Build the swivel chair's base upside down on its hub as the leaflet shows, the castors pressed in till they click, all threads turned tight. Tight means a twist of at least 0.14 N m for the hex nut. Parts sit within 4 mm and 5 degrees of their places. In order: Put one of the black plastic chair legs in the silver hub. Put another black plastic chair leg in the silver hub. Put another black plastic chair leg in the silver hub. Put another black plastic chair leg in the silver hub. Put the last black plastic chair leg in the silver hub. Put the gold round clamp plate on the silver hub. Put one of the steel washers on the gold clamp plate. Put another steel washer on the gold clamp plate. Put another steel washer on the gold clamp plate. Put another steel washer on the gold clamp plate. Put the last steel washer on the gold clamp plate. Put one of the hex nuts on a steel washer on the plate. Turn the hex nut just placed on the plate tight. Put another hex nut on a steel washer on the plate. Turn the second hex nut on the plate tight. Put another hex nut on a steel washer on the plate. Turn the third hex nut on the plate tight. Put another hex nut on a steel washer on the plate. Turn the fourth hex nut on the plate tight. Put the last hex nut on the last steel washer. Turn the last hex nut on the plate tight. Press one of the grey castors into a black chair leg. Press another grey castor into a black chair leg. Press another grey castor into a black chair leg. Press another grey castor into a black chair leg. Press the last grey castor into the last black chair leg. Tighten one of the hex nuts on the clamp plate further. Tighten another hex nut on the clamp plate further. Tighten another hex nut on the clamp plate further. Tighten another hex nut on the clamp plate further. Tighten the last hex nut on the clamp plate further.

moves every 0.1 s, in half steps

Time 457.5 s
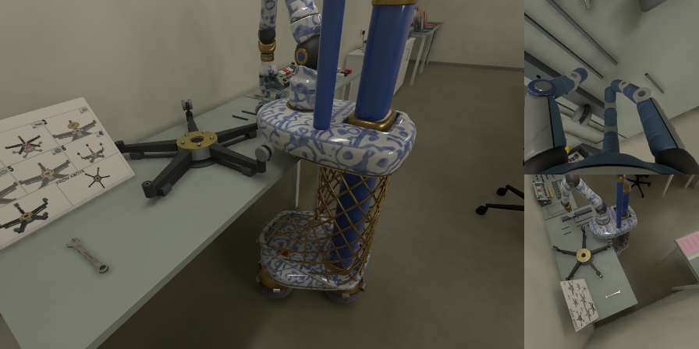C534 R503593557500600500407500536024t500453647i507504648m494501647e514463511

Rt500505500
Rt500505500
Rt500505500
Rt500505500
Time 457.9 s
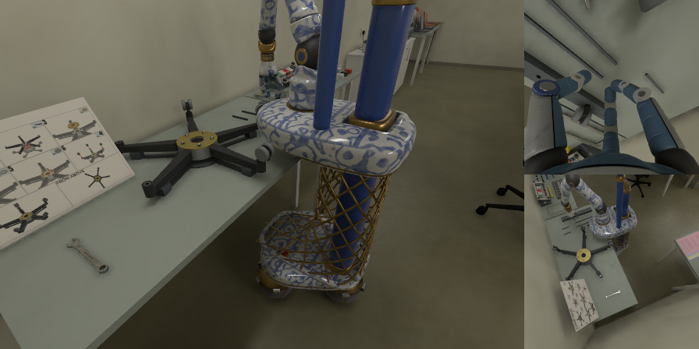C534 R503593557500600500407500536020t500460647i507503648m494501647e514463511

Rt500505500
Rt500505500
Rt500505500
Rt500505500
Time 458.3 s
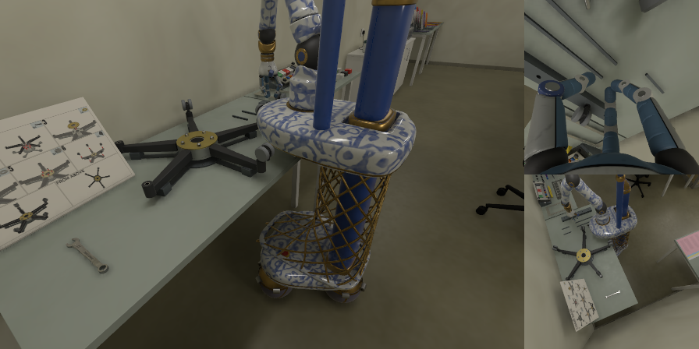C534 R503593557500600500407500536016t500466647i507503648m494501647e514463511

Rt500505500
Rt500505500
Rt500505500
Rt500505500
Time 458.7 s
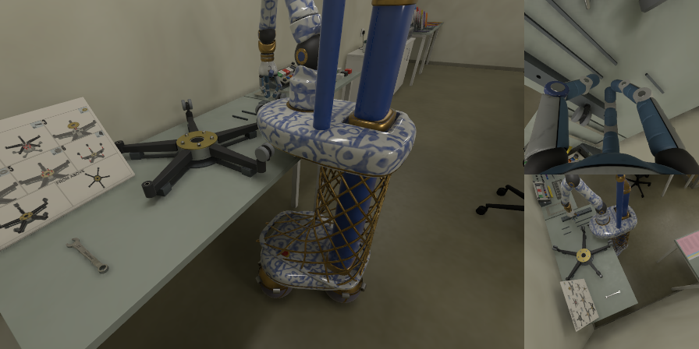C534 R503593557500600500407500536012t500472647i507503648m494501647e514463511

Rt500505500
Rt500506500
Rt500506500
Rt500506500
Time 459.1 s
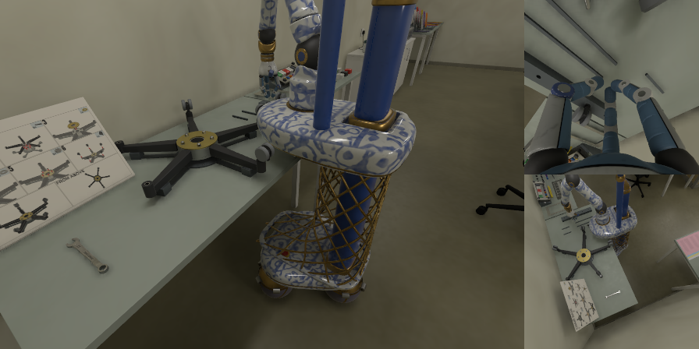C534 R503593557500600500407500536008t500478647i507503648m494501647e514463511

Rt500506500
Rt500506500
Rt500506500
Rt500506500 B494500500
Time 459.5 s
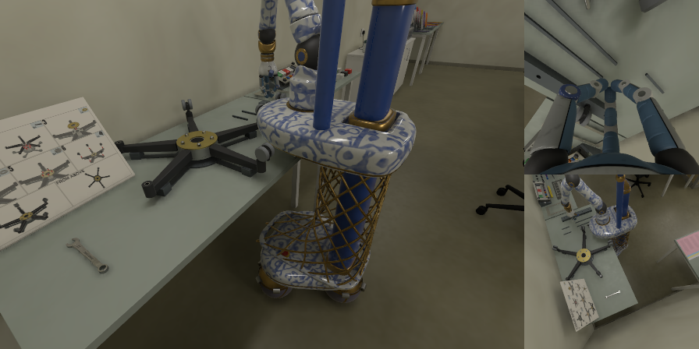C534 R503594556500600500407500536002t500486647i507503648m494501647e514463511

Rt500506500 B482499500
Rt500506500 B466499500
Rt500506499 B453499500
Ri494497496m505498497 B445499500
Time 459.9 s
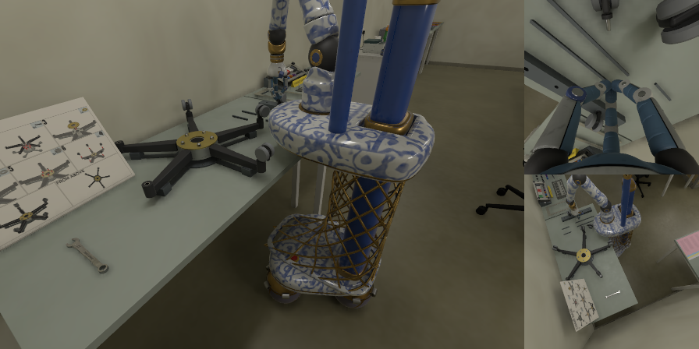C534 R516594548500600500407500536000t500491647i507504649m494503648e524463504

Rt500505497i492496495m507497496 B443498500
B446498500
Ri493496496 B455499500
Rt500504498 B468500500
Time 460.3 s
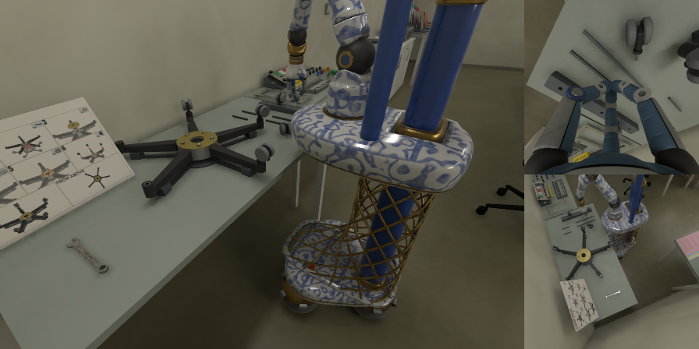C534 R534593536500600500407500536000t500492647i506503648m494503647e543463492

B485500500
R497500502i494496496
hold
hold
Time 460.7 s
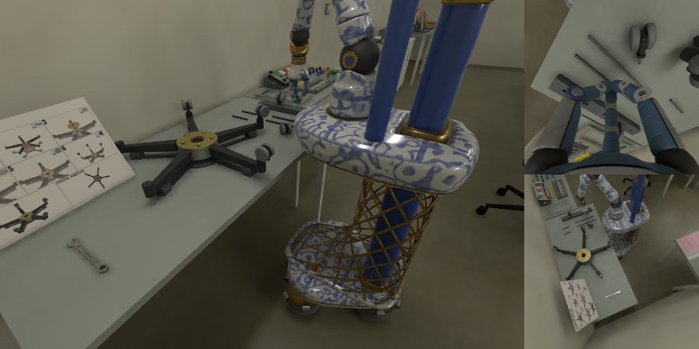C534 R535593535500600500407500536000t500491647i506503648m494503647e546463490

Rm506497496
hold
Rm505497497
hold
Ri495496496
hold
Rt500503498
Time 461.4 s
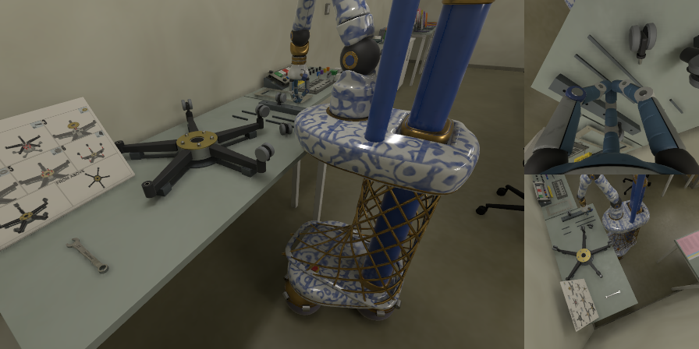C534 R535593535500600500407500536000t500492647i506503647m494503647e546463490

B500499500
Ri495496497 B498495500
B495489500
B491483500
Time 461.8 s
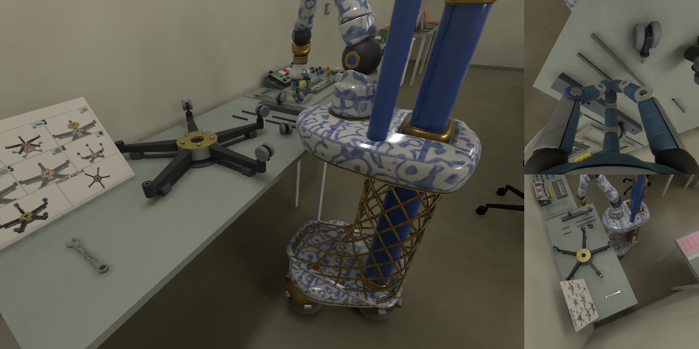C534 R537593537500600500407500536000t500491647i507503647m494502647e548463491

B488477500
Rm505497497 B486471500
B484466500
B482463500
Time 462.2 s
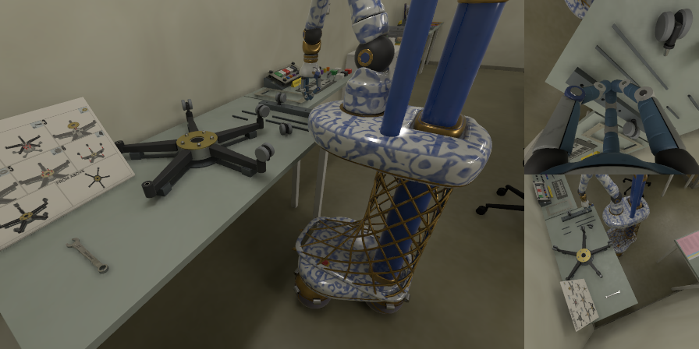C534 R550593544500600500407500536000t500491647i507503647m494502647e559463497

B480460500
B479457500
B478456500
B478456500
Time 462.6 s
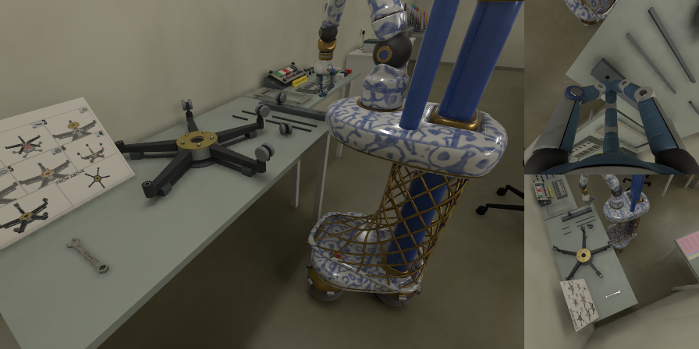C534 R568593553500600500407500536000t500491647i507503647m494502647e577463506

Ri495497497 B479457500
B480458500
B481461500
B483465500
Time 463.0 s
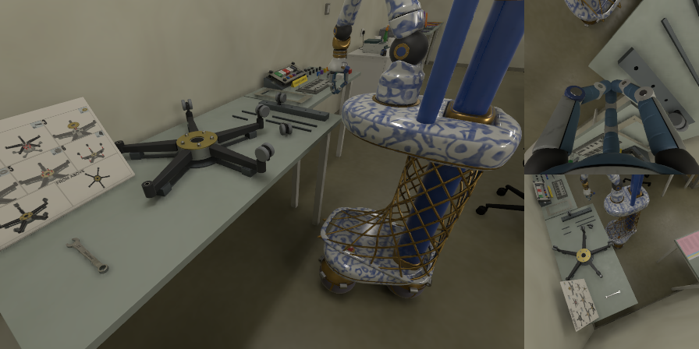C534 R585593562500600500407500536000t500491647i507503647m494502647e594463516

Rm504497497 B485470500
B488475500
B490480500
B493486500
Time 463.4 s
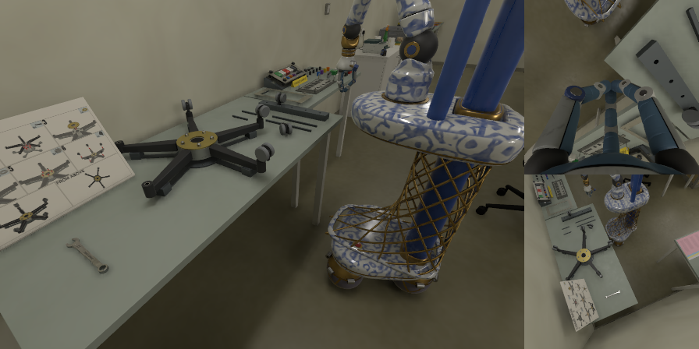C534 R594593568500600500407500536000t500491646i507503647m494502647e605463522

B496493500
hold
hold
R493488493503500500500t500502499i496497498m504498498
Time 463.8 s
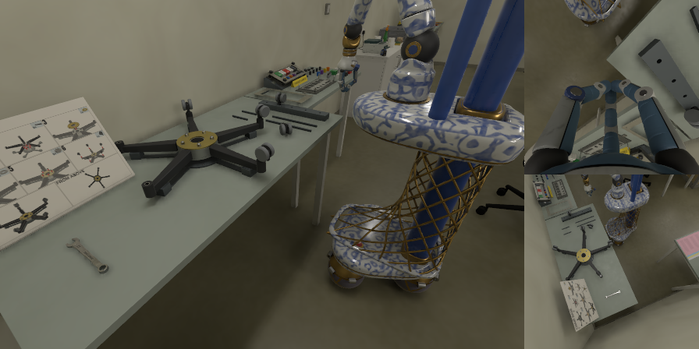C534 R595593568500600500407500536000t500491646i507503647m494502647e607463523

R481476484507498503500t500493500i506503500m494503500
R460474465512498504500t500477501i522512501m478513501
R443482450516498506500t500469500i530517500m470518500
R427492439519496506500t500475500i526515500
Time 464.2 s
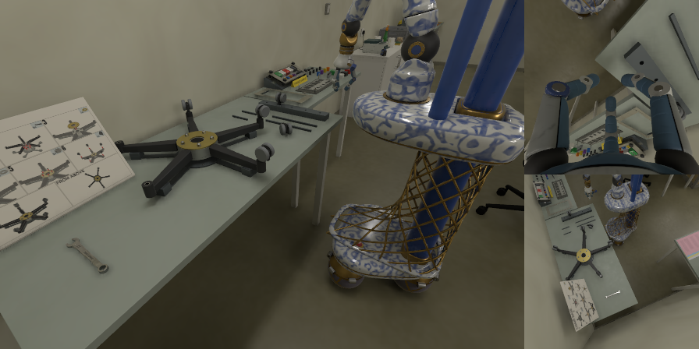C534 R586589560497599510406494534048t500466647i528515648m472515647e608460513

R421498433519496506500t500487499i515509499
R420504432519496506500i505504499
R420508432519496506500t500499500
R419510430519496506500m500501500
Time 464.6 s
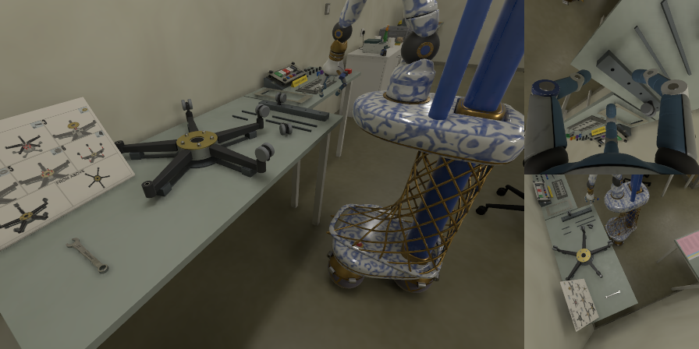C534 R571590548494597523406487530068t500458647i537520647m463520647e602459501

R420512429521498505500
R420512429521498505500t500501500m501500500
R418512429521496505500i499500500
R417512431519496506500
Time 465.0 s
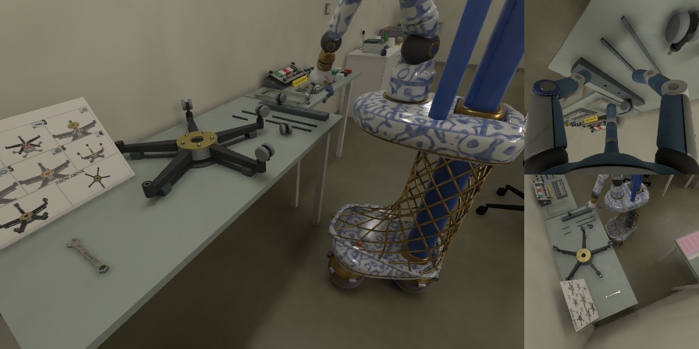C534 R554592534491592537406480526067t500459647i536521647m464521647e590465478

R420514432521496505500
R420518432521496505500
R421524433521496505500
R425534436521496505500
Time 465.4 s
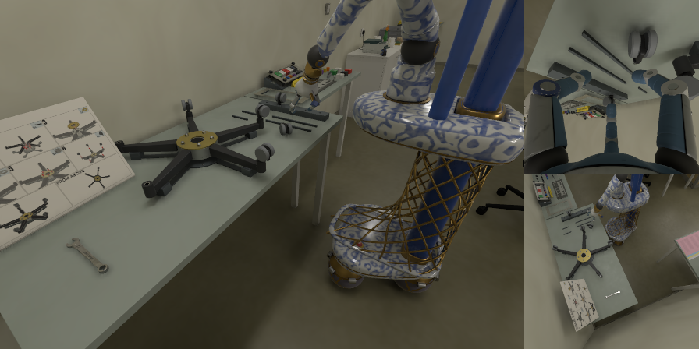C534 R535597518486584552406473519067t500459647i536521647m464521647e584479454

R430542439521496505500
R444552452518496504500e486600414
R462556468515496504500
R482548486
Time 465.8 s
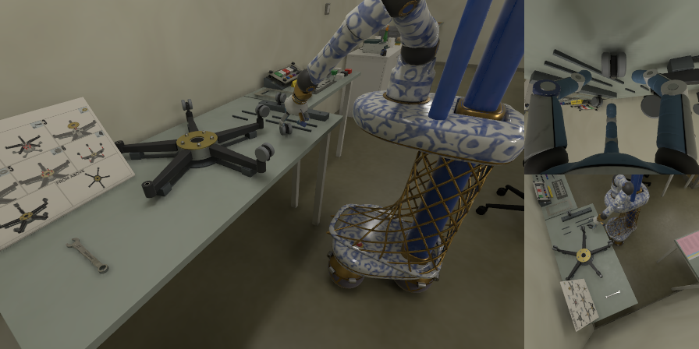C534 R525606510484577561406469514066t500459647i536521647m464521647e580499436

R495536496504498502500
R501520502
R500506500
hold
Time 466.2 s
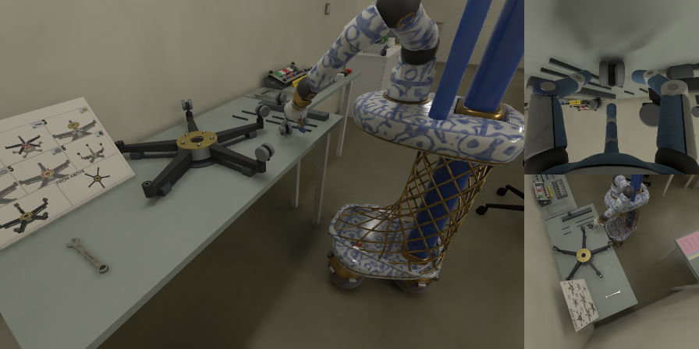C534 R524611509483576563406468513066t500459647i536521647m464521647e579505433

hold
hold
R499502508487500495500
R496504518474500491500
R493504525469500490500
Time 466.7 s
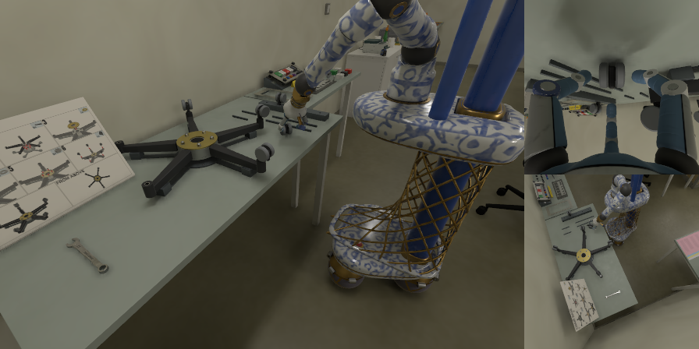C534 R524612511485582555405472516066t500459647i536521647m464521647e575499442

R495504523469500490500
R495504521466500490500
R495508521469500490500
R494516519478500493500
